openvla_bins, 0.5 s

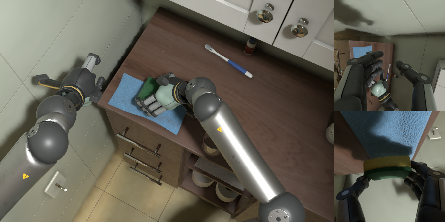R -45 -54 1178, -56 -3 83, -52 79 -32, 79, tips 0 -51 145, 23 49 147, 0 46 146, -23 42 146. L -182 -102 981, 15 -47 87, 30 -82 -49, 28, tips 0 24 145, 23 -22 147, 0 -22 146, -23 -22 146. Camera 1142, 0 -37 -93

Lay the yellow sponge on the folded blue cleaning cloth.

124 137 150 127 126 124 129 128 128 128 128 128 128 128 128 128 128 128 128 128 128 128 128 128 128 57 128 128 128 128 128 128 128 128 128 128 128 128
